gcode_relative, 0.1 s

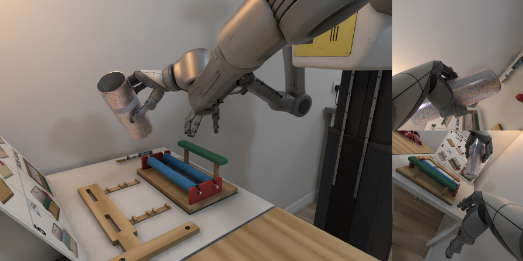R 369 -240 81, 9 3 -100, 93 34 10, 104, tips 9 -10 133, 25 112 135, 7 113 135, -11 113 131. L 633 -81 211, 66 -14 -74, -32 84 -44, 68, tips 12 -10 134, 25 -94 136, 7 -94 135, -11 -94 131. Base. Camera 635 615 351, -25 -93 -28, -97 26 1

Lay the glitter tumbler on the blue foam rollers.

T2 G91 G1 X-4.6 Y2.4 Z-0.2 A-1.0 B1.9 C2.2 S53.2
